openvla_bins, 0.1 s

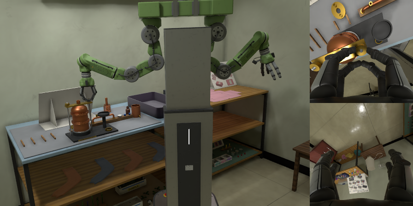R 750 -181 1773, 37 89 28, -9 -26 96, 126, tips 18 -74 147, 18 74 147, -18 74 147, -18 -74 147. L -430 -22 1789, 4 96 27, 98 -9 17, 20, tips 18 17 146, 18 -19 146, -18 -6 141, -18 6 141. Base. Camera 1454, -4 -96 -26

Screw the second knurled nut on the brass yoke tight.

128 128 128 128 128 128 255 128 128 128 128 128 128 128 128 128 128 128 128 125 129 128 130 169 139 11 128 128 128 128 128 128 128 127 130 128 129 130 128 128 128
